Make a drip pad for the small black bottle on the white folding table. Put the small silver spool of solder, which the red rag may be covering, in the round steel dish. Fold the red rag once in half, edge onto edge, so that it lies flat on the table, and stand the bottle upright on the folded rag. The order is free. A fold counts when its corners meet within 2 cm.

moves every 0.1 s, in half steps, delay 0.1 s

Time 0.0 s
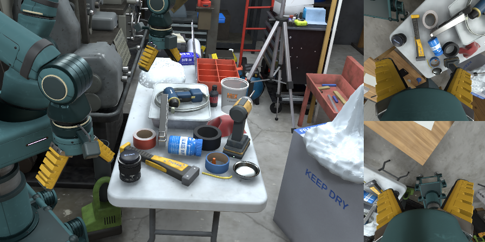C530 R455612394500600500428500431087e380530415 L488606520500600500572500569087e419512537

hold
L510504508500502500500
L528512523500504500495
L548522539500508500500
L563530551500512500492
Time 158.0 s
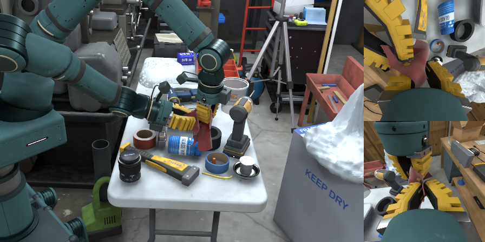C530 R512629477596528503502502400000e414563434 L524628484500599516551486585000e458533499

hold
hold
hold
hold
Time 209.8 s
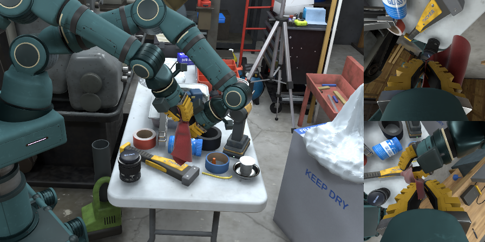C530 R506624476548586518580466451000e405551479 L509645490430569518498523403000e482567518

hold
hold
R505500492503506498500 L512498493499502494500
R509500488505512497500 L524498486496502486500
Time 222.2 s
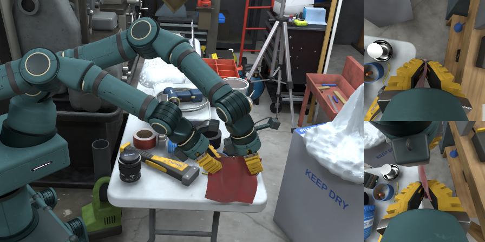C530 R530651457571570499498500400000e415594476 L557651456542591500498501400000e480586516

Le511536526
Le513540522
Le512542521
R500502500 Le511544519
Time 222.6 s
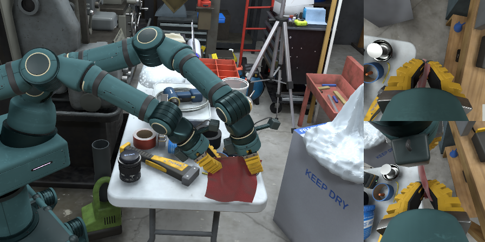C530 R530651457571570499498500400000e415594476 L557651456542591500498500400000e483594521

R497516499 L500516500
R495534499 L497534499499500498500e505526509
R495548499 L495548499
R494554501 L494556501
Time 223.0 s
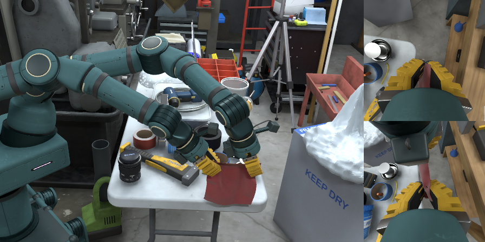C530 R529656457571570499498500400000e416596475 L557656456542591499498500400000e485601523

R492556507 L495556508
R493554516 L493554516
R498544536 L495544535
R500532556 L499532554e495514547
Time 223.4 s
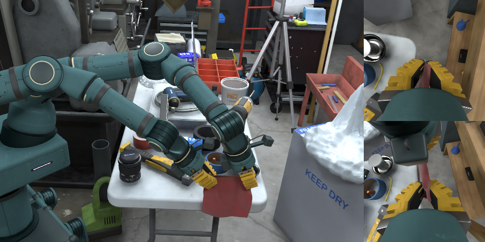C530 R528668459571571499498500400000e417601477 L555668459542591499498500400000e485604526

R500518567 L502516566e492506553
R500506567 L501508569
R500500567501500502500 L501500564
R501502564503500501500 L500502563503500501500
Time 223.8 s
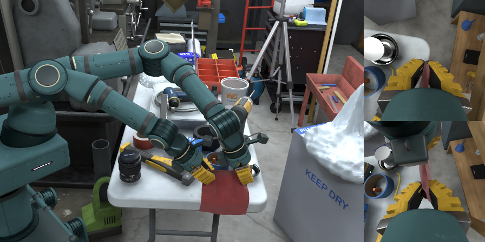C530 R528671473571571499498500400000e415607486 L556671473543591499498500400000e483604537

R501504560509500499500 L502504562510500501500
R500506556514500501500e499506505 L500508556514500501500
R501510548519500500500e503502494 L501508546518500499500
R503512540522500498500e506500487 L501510541521500499500
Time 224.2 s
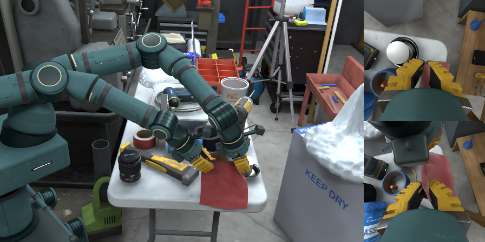C530 R528672487570571504498508400000e414609488 L556672486543590506498508400000e481601542

R502506527516500500500 L501508525516500500500
L499502510507500500500
hold
R500502500502498499500
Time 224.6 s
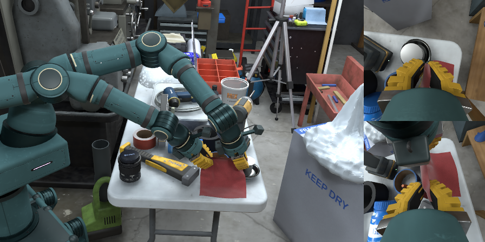C530 R528673491571570510498517401000e415609487 L556673491543589514498517401000e481600541

hold
R500500500500500500500
R500498500
hold
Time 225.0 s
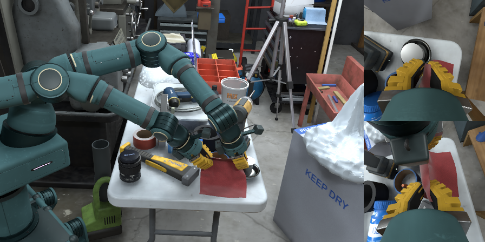C530 R528673491571570511499517402000e415609487 L556673491543589514498517401000e481600541

hold
hold
hold
hold
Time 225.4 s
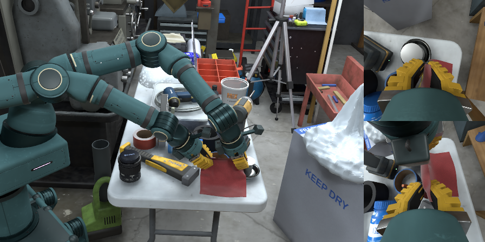C530 R528673491571570511499517402000e415609487 L556673490543589514498517401000e481601541

hold
hold
hold
hold
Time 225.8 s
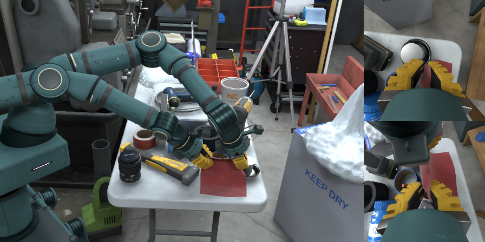C530 R528673491571570511499517402000e415609487 L556673491543589514498517401000e481600541

hold
hold
L500502500
hold
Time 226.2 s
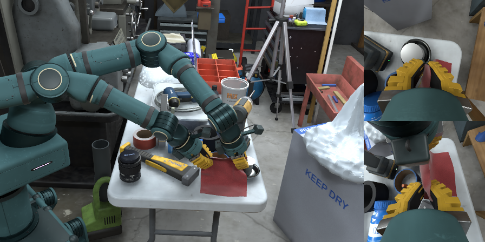C530 R528673491571570511499517402000e415609487 L556673490543589514498517401000e481601541

hold
hold
hold
hold
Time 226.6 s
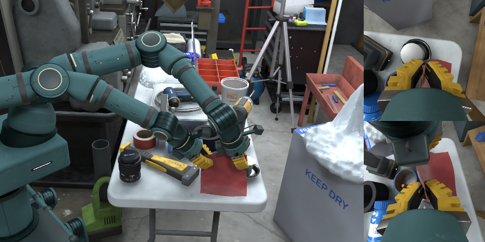C530 R528673491571570511499517402000e415609487 L556673491543589514498517401000e481601541

hold
hold
hold
hold
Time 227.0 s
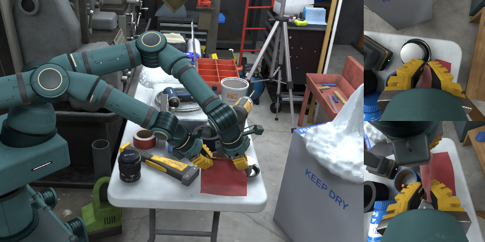C530 R528673491571570511499517402000e415609487 L556673490543589514498517401000e481601541

hold
hold
hold
hold
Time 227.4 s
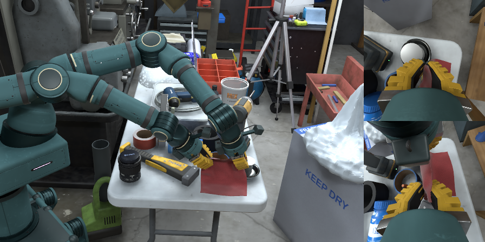C530 R528673491571570511499517402000e415609487 L556673490543589514498517401000e481601541

hold
hold
hold
hold
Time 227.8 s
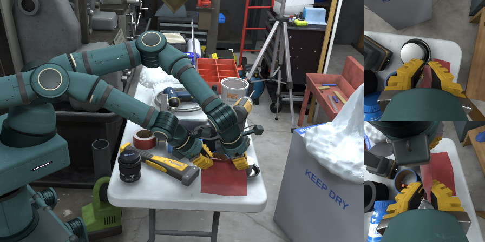C530 R528673491571570511499517402000e415609487 L556673490543589514498517401000e481601541

hold
hold
hold
hold
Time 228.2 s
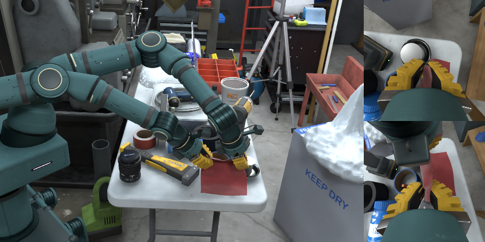C530 R528673491571570511499517402000e415609487 L556673490543589514498517401000e481601541

hold
hold
hold
hold
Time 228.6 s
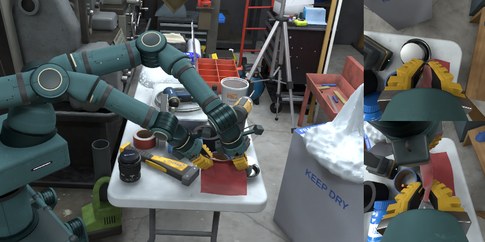C530 R528673491571570511499517402000e415609487 L556673490543589514498517401000e481601541

hold
hold
hold
hold
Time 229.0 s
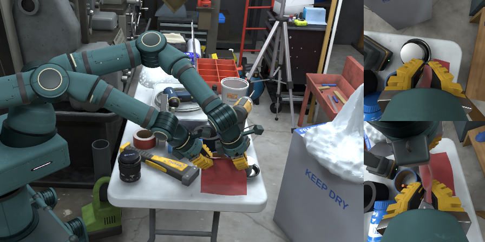C530 R528673491571570511499517402000e415609487 L556673490543589514498517401000e481601541

hold
hold
hold
hold
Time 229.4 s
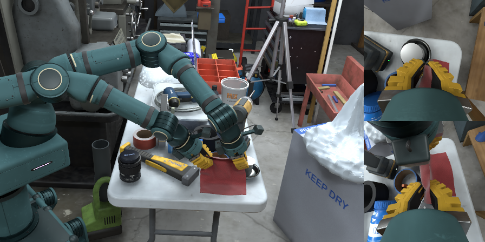C530 R528673491571570511499517402000e415609487 L556673490543589514498517401000e481601541

hold
hold
hold
hold
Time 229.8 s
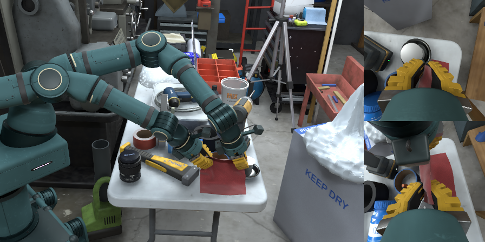C530 R528673491571570511499517402000e415609487 L556673490543589514498517401000e481601541

hold
hold
hold
hold
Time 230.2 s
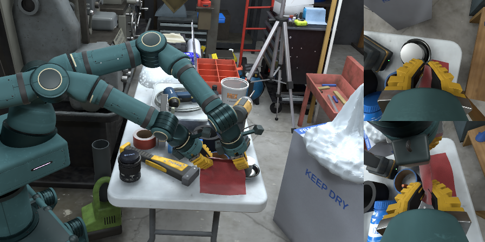C530 R528673491571570511499517402000e415609487 L556673490543589514498517401000e481601541

hold
hold
hold
hold
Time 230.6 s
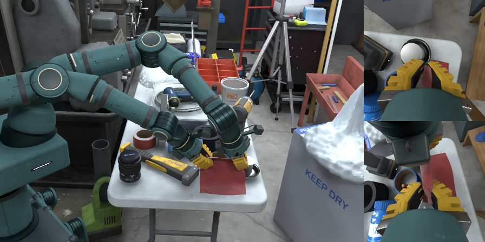C530 R528673491571570511499517402000e415609487 L556673490543589514498517401000e481601541

hold
hold
hold
hold
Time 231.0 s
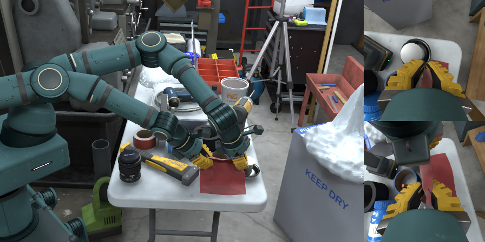C530 R528673491571570511499517402000e415609487 L556673490543589514498517401000e481601541

hold
hold
hold
hold
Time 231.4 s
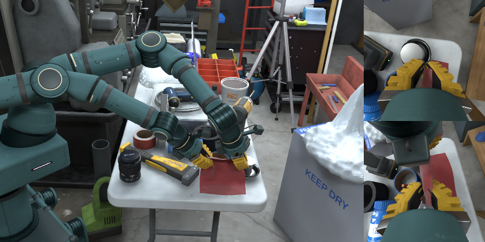C530 R528673491571570511499517402000e415609487 L556673490543589514498517401000e481601541

hold
hold
hold
R501510497513500499500 L500508496514500501500
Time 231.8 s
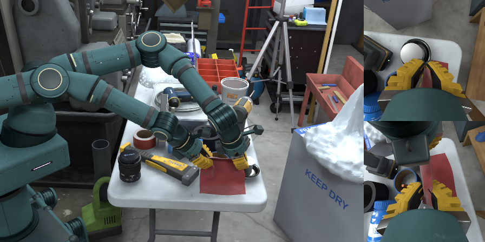C530 R528673491571570511499517401000e415609487 L556673490543589514498517401000e481601541

R500518493528500500500 L501516490528500500500
R500522484535500500500 L500522481534500499500e519522445
R500522484535500500500 L500522481535500500500
R500520484537500499500 L500522481537500499500
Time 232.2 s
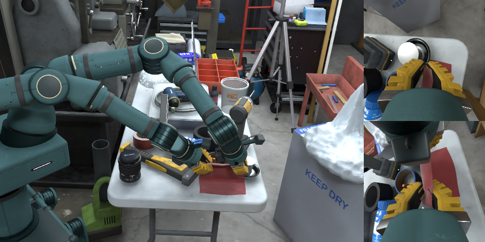C530 R528678489571565527498540408000e419607474 L556678487543584535498539408000e484604530

R500522481537498499500 L500522477537500499500
R501518478534498499500 L499520475535500500500
R500520477532500500500 L499520475534500499500
R499518475531500501500 L499518475531500498500
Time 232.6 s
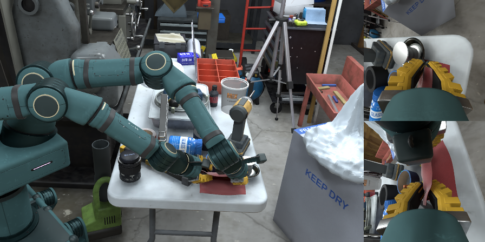C530 R528682484571556543498562422000e421610461 L556682482543571556498562422000e487611514

R498516473528500500500 L500516472527500498500
R499516475520498498500 L499514475519500500500
R499512479513498499500 L499512479512500500500
R500506488 L500506488
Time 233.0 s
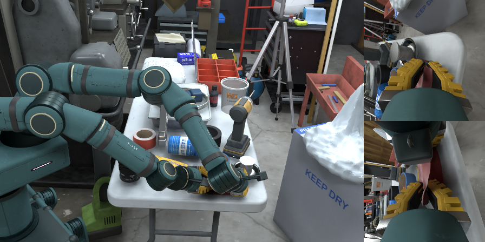C530 R528685478571548551499574433000e422616453 L556686477543562566498574432000e486617502

L500502496502500499500
R498502501500500500500
hold
hold
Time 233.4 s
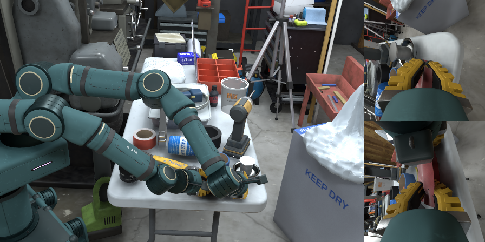C530 R528686478571547552499574433000e422616452 L556686476544561566499574433000e486617501

hold
hold
hold
L501500502
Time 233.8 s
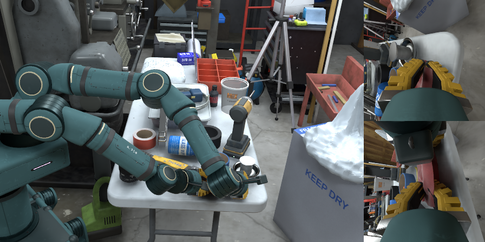C530 R528686478571547552499574433000e422616452 L556686476544561566499574433000e486617501

hold
hold
hold
hold
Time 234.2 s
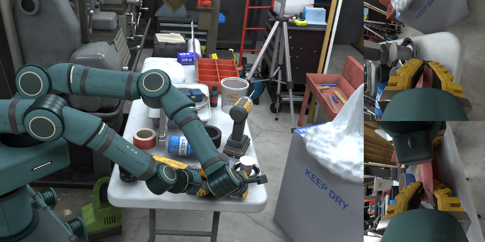C530 R528685478571547552499574433000e422616452 L556686476544561566499574433000e486617502

hold
hold
hold
hold
